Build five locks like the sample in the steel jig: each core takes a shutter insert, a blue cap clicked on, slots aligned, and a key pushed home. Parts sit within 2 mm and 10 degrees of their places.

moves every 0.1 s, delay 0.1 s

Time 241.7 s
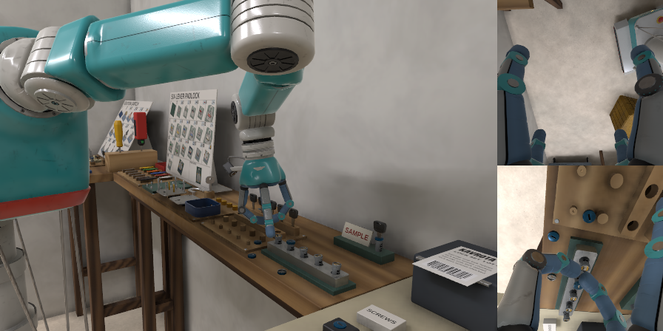C510 R511561435513599493599487502001t500492611i595500610m500507611r406500610e509482371 L322516567499600499597500474126t500573623i573500623m500427623r427500623e266460521

Rt500504500m500495500
Rt500500499m500499499
R499500502501501500500t500498499m500502499
R497501503502502500500t500493500m500507499
R494502504505506499500t500491501m500510500
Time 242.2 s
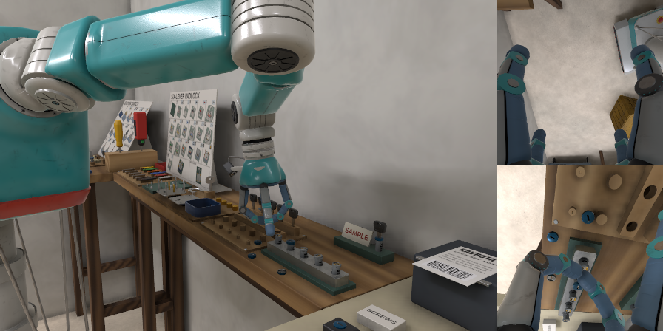C510 R510561435513599494599487500002t500492611i596500609m500507611r404500609e509482371 L322516567500600499597500474126t500573623i573500623m500427623r427500623e266460521

R492503507508511498500t500491501m500510501
R491504508510515498500
R491504508511515498500
R491504508511515499500
R491503508512515500500
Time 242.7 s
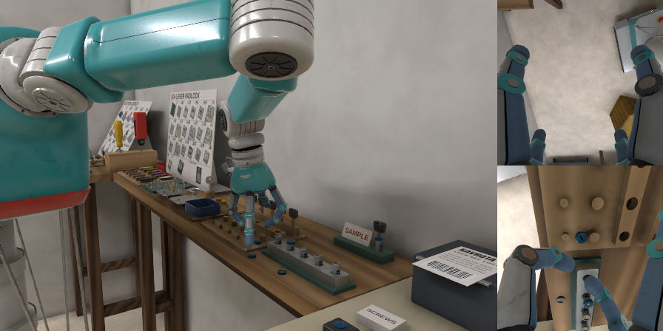C510 R506564439517598508595486473020t500483612i596500609m500517612r404500609e509483370 L322516567500600499597500474126t500573623i573500623m500427623r427500623e266460521

R492503506510512500500
R495502504507508500500
R497500503503504500500
R499499501501502500500
hold
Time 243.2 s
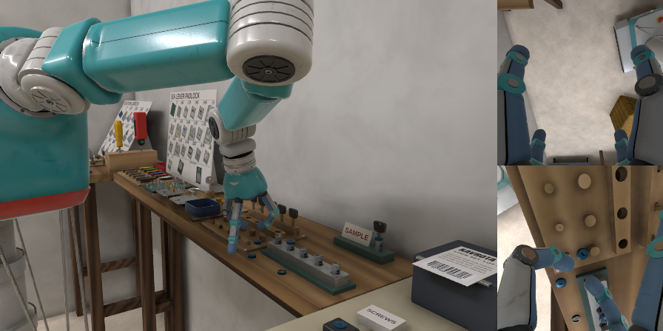C510 R503565442518597516591490459020t500483612i596500609m500517612r404500609e508485369 L322516567500600499597500474126t500573623i573500623m500427623r427500623e266460521

hold
hold
hold
R501504501499499499500
R503510502
R504516503499499499500e504510510
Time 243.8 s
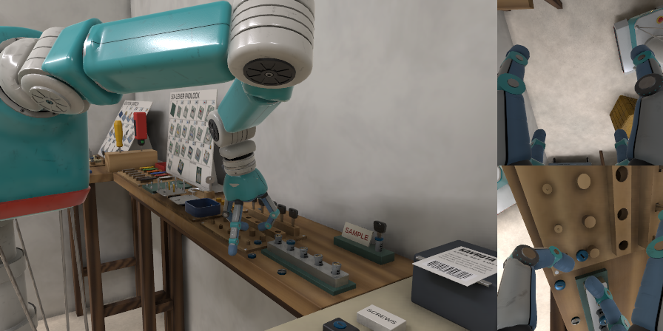C510 R504568442519597515591489460020t500483612i596500609m500517612r404500609e509486370 L322516567500600499597500474126t500573623i573500623m500427623r427500623e266460521

R504517503499499499500e505510511 Le500500500
R503512502499499499500
R501506501
hold
L500499500
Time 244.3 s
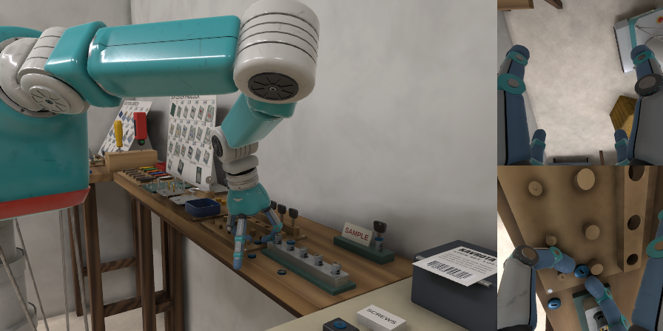C510 R505573444520597514591487461019t500484610i596500609m500517612r404500609e510490373 L322516567500600499597500474126t500573623i573500623m500427623r427500623e266460521

Rt500503501m500495500
Rt500504501m500494500
hold
Rt500504501m500494499
Rt500499500m500498498
Rt500501499i499500501m500494496r502500502
Rt500502498i496500504m500493495r505500504
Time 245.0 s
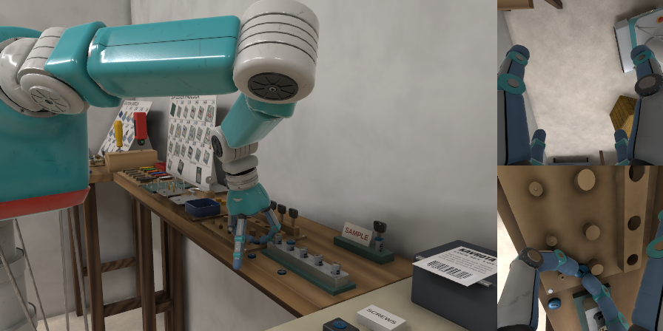C510 R505573444520597514591487461011t500487610i596500609m500512612r404500609e510490373 L322516567500600499597500474126t500573623i573500623m500427623r427500623e266460521

Ri494500505
Ri494500505r505500504
Ri495500504r505500504
Ri495500504r505500504
Ri497500502r506500504
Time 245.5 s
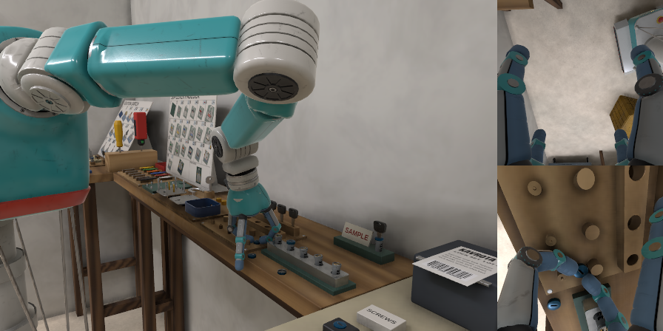C510 R506573444520597514591487461011t500487610i589500615m500512612r411500615e510490373 L322516567500600499597500474126t500573623i573500623m500427623r427500623e266460521

hold
hold
R500497499r504500502
R499494499500501500500
R498486499499503499500r504500502
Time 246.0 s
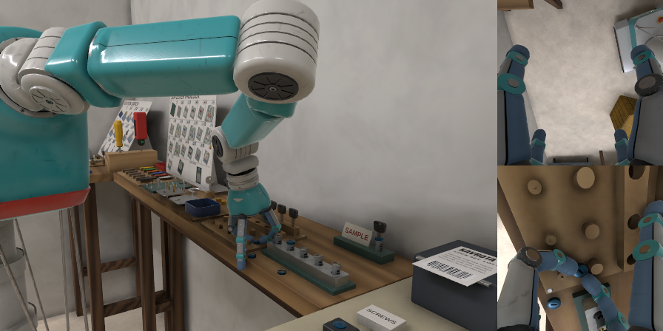C510 R505573443520597514591487461011t500487611i584500618m500512611r418500618e510489373 L322516567500600499597500474126t500573623i573500623m500427623r427500623e266460521

R497480498498505498500m500496498r502500501
R497477498496509497500t500502498i505500497m500497498r499500499
R499478498495512496500i506500496r497500498
R503481495495514495500r496500498
R507484492495514494500t500502499r496500498
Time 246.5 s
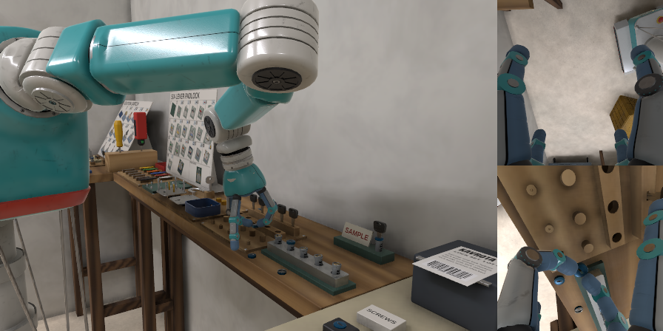C510 R505563442527596503582479447011t500487610i588500615m500512611r417500618e511486375 L322516567500600499597500474126t500573623i573500623m500427623r427500623e266460521

R511489489495514494500
R513494487496513493500
R514497487496513493500
R513499487496512493500
R510500490497509495500
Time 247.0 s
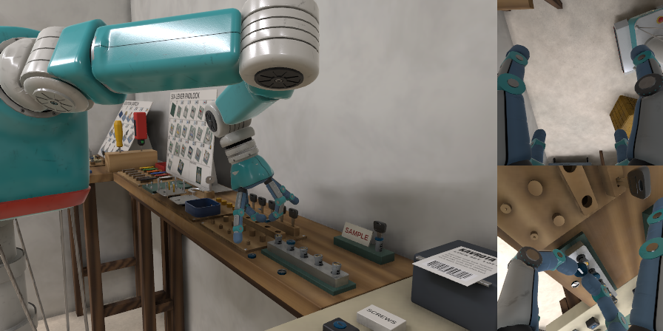C510 R512560435538592488563465431011t500487611i589500614m500512611r415500617e511487376 L322516567500600499597500474126t500573623i573500623m500427623r427500623e266460521

R507501494499505497500
R503501497
hold
hold
hold
R501504498502499503500
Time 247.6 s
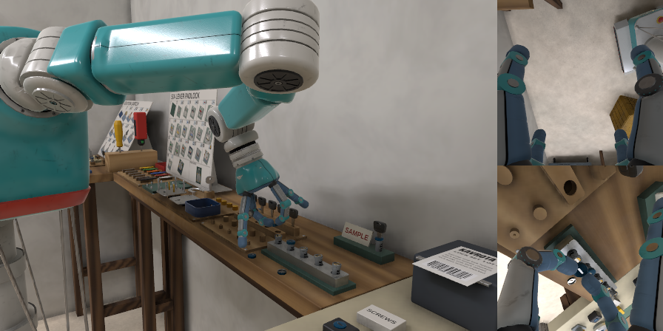C510 R514561433539591486559463428011t500487611i589500614m500512611r415500617e511487376 L322516567500600499597500474126t500573623i573500623m500427623r427500623e266460521

R501510496504498505500
R501509495503498504500
R502505497
R502502498t500503498i501500499m500498499
R501501498
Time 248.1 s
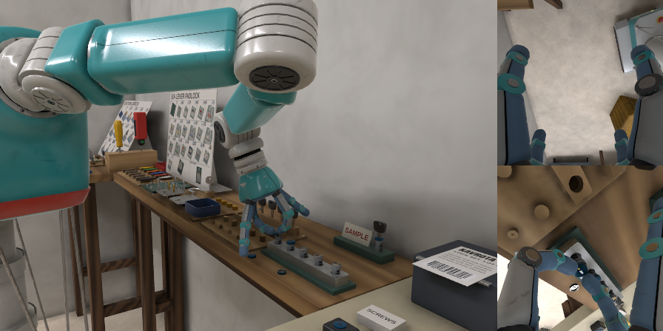C510 R515565432535593490563469429011t500487611i590500614m500512611r415500617e510487373 L322516567500600499597500474126t500573623i573500623m500427623r427500623e266460521

R500500498
R501500498501500501500
R501500498505500505500
R502500497510500509500m500497498
R502500496512500511500i502500498m500496497r501500500
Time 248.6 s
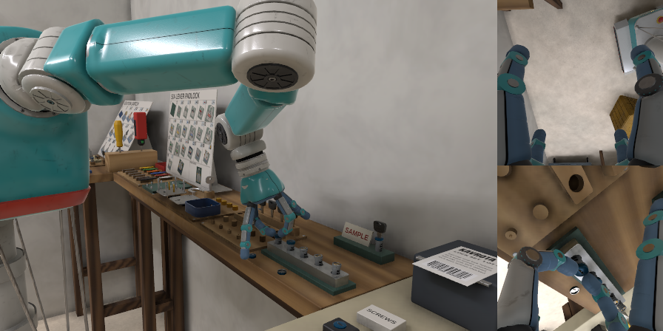C510 R515566432530595495564476427011t500488610i588500616m500512612r415500617e508484369 L322516567500600499597500474126t500573623i573500623m500427623r427500623e266460521

R502500496511500510500i501500499m500495497r502500501
R501501498507500506500t500504498r503500502
R500502499i501500499r504500502
R500503499i501500499r504500502
R500504499r503500502
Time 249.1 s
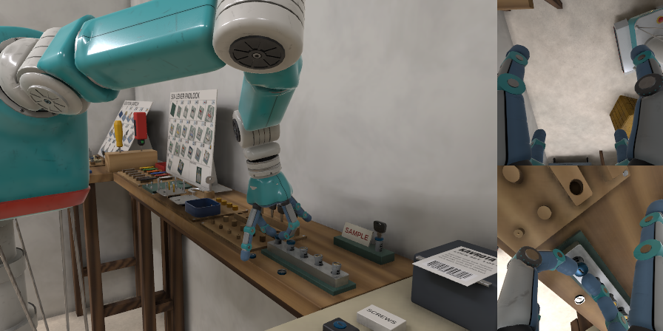C510 R515566432520598508566493425011t500487610i585500618m500512611r418500618e505481364 L322516567500600499597500474126t500573623i573500623m500427623r427500623e266460521

Rr502500501
Rt500503499
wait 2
R500501498t500502500i502500499m500497499
R500499499t500501500i501500500m500499500
R500498499t500498500m500502500
R500497499t500497500m500503500
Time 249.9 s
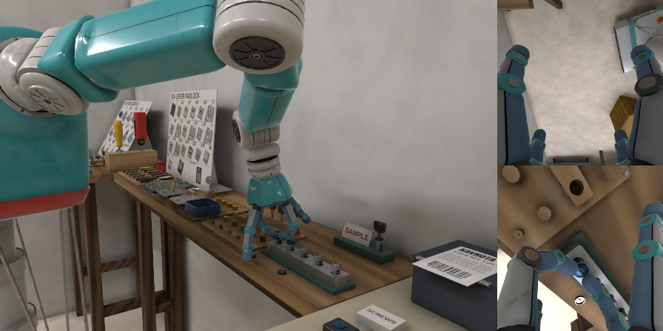C510 R515566432519598508566493425012t500487610i583500619m500512611r421500620e505481364 L322516567500600499597500474126t500573623i573500623m500427623r427500623e266460521

R500496499t500495500m500505500
R500495500t500494500i504500498m500507500r495500497
R500495500t500496501i508500494m500506500r491500495
Rt500497501i510500493r490500494
Rr491500494
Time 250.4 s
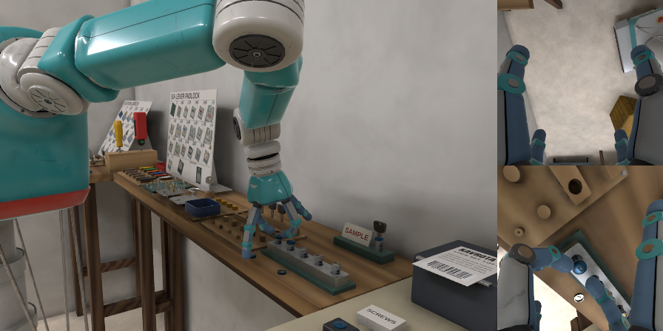C510 R515565432519598507566493425025t500481610i587500616m500519611r416500617e505480363 L322516567500600499597500474126t500573623i573500623m500427623r427500623e266460521

Rr492500494
Rr493500495
R499496500i503500497r495500496
R497493499i503500497r497500497
R493493497501496501500
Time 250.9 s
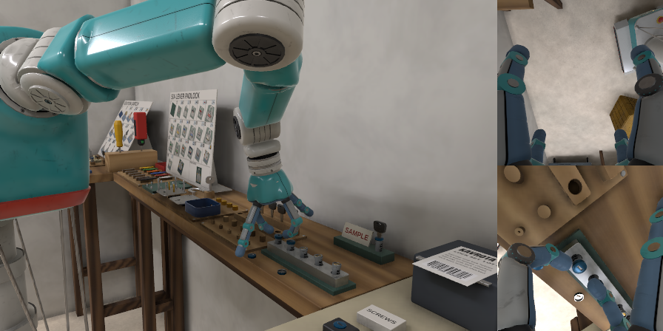C510 R515564432519598507566493425027t500480611i592500613m500521611r405500609e505480363 L322516567500600499597500474126t500573623i573500623m500427623r427500623e266460521

R488496496501491502500t500503501i505500496m500497500
R484500494501486502500t500503499m500495498r498500498
R482504493502484502500t500502500m500497500r496500497
R482506493503483502500t500503498i502500498m500494497r497500497
R482506494503484502500t500499501i501500499m500500501r496500497
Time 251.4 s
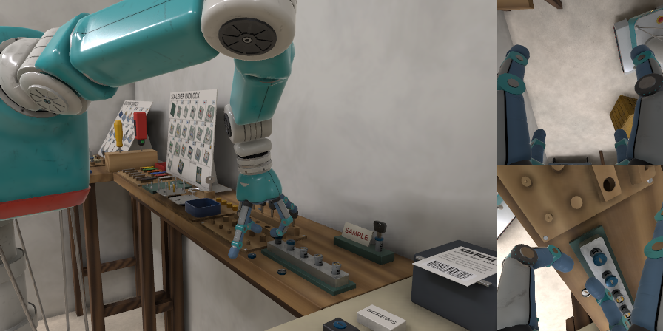C510 R507565429514598514581497441021t500482610i595500609m500517611r406500611e502477359 L322516567500600499597500474126t500573623i573500623m500427623r427500623e266460521

R487504495502488502500t500500501i501500499m500501501
R491503497501492501500
hold
R498499499
Ri502500498
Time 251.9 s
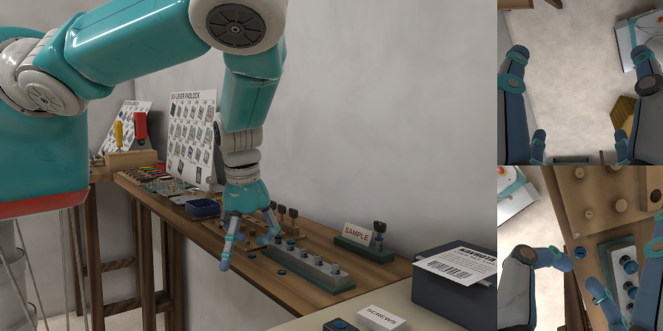C510 R502567428510598518589499455021t500482611i595500610m500517611r404500608e501476358 L322516567500600499597500474126t500573623i573500623m500427623r427500623e266460521

hold
R500499500
R501504502
R501509504
R500514505
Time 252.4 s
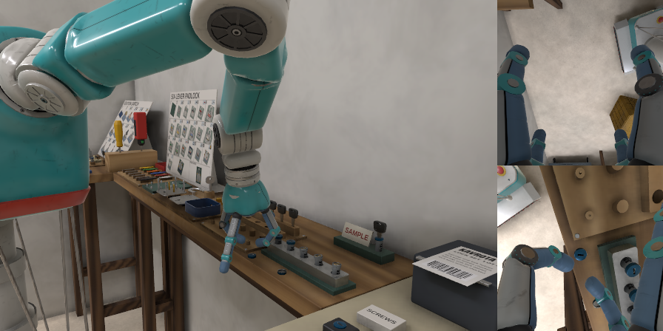C510 R502569429510598518589499455022t500482611i594500610m500517611r404500608e502478359 L322516567500600499597500474126t500573623i573500623m500427623r427500623e266460521

R501516505
R500512503
R500506501
R500501500
hold
